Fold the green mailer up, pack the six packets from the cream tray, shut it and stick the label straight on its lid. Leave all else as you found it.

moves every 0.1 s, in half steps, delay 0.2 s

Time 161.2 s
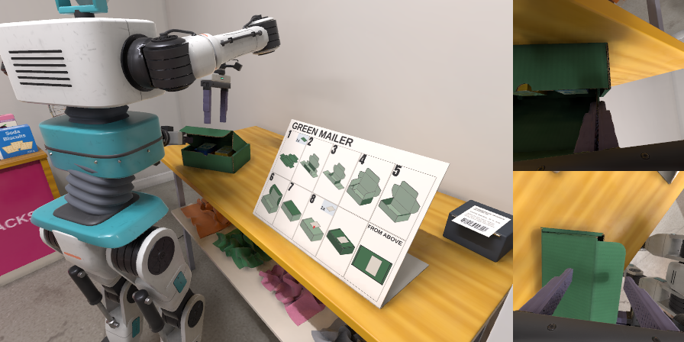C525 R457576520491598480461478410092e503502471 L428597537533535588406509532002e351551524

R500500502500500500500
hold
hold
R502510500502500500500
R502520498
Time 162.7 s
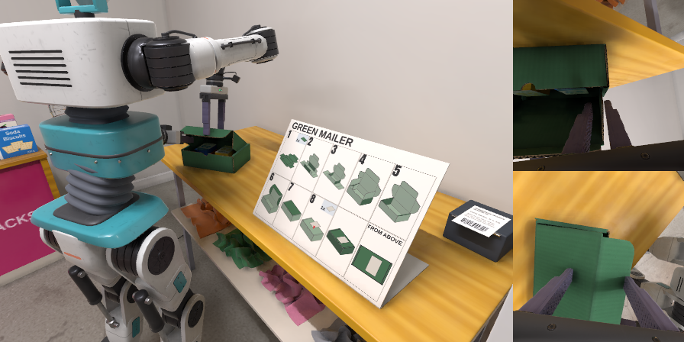C525 R456585520492598482461481410092e503507471 L426595533534539586406508533022e349550524

L453488521462504515500e420434528
L458490545452504517500e403420523
L476500564444508517500e405414512
L494506576440512516500
L504504583440512516500e462444503
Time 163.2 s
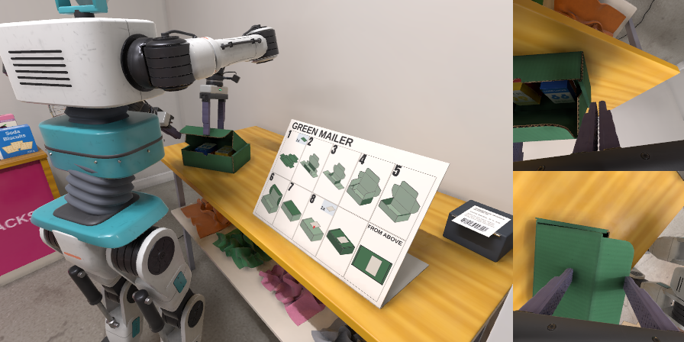C525 R456585520492598482461481410092e503507471 L415593541529573562407507536004e328533530

L508502582441512513506e497474505
L518508572447512508500
L530514561452510503519
L542520551459508498500
L555526544468506494500
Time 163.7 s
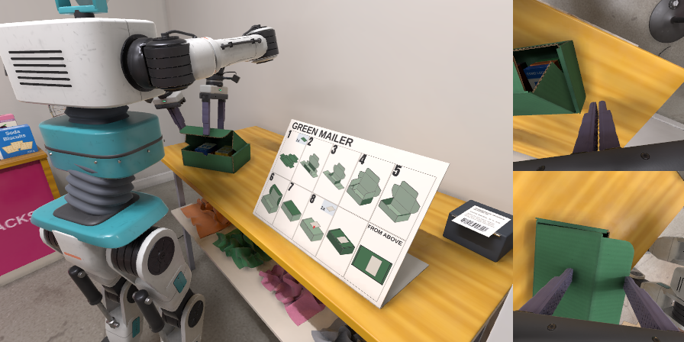C525 R456585520492598482461481410092e503507471 L419595562525596513410518540018e330525532

L564532535474504493520
L573536519480504494500
L579538499487502496528
L583540478494500499500
R502506500506500497494 L578540463500500500526
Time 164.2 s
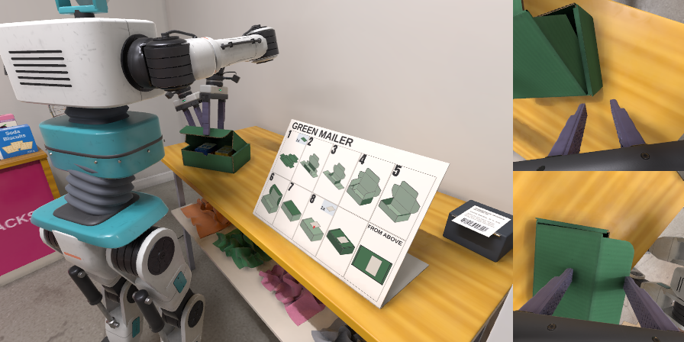C525 R456585520492598482461481410092e503507471 L438603569531594488413533537064e358531531

R502512502519500490500 L569538458
R503518504534500485484e524478477 L554532463
R501520506545500481500e524472475 L534520473
R504520509549500478474 L515512483
R504522509549500478500
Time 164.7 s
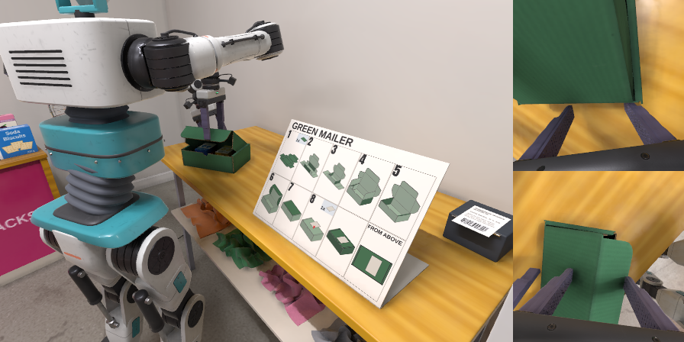C525 R456589521503600506461507408078e508503467 L455611560531594488413533537090e373535525

R504522509551500478495 L500502498
R501526506549500480500
R498528502544500483500
R496526501534500485500
R498520500520500490500
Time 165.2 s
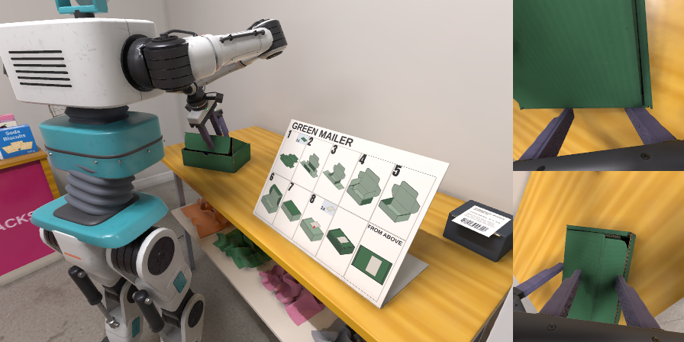C525 R456596521522583552467556424062e507505467 L455612559531594488414533538090e373536525

R498510502509500496500
hold
hold
R502504498477500508504
R500508488454500517513
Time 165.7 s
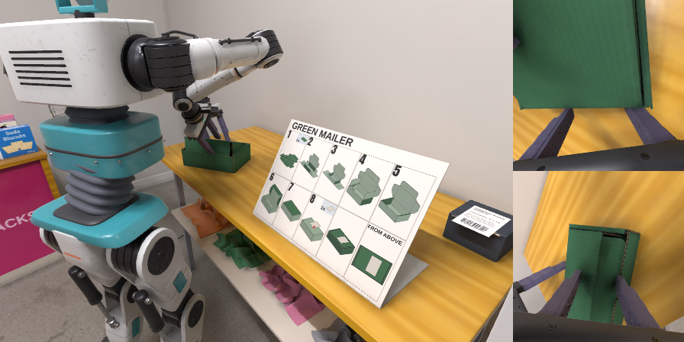C525 R456598521523579557469562428062e505510469 L455612559531594488414533538090e373536525

R497510482449500520500
R492514481451500522500
R494518489465502517500
R494526491480500510495
R497530496
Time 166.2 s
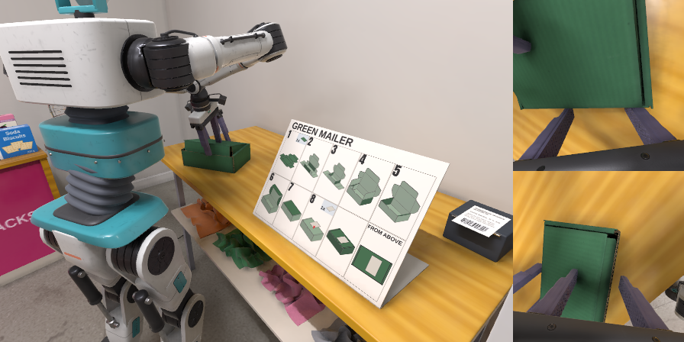C525 R455600517509597521462523411075e508506467 L455612559531594488413534537090e373536525

R498528502498500500488e493510507
R502520508502500500500
R504514509504500497490
R506508511
R506506511502500500493
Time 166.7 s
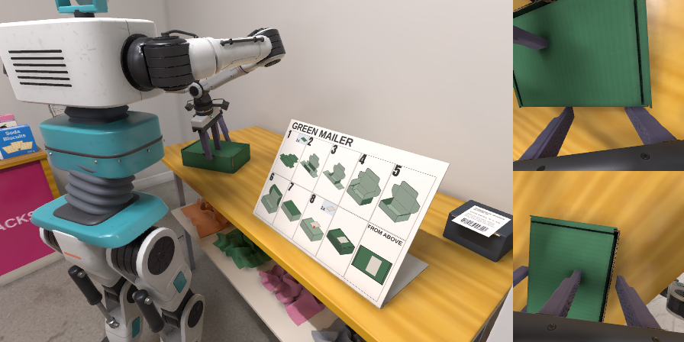C525 R455606518508598520462521410053e507509468 L455612559531594488413533537090e373536525

R507504513
R506504509
hold
R503504506
hold
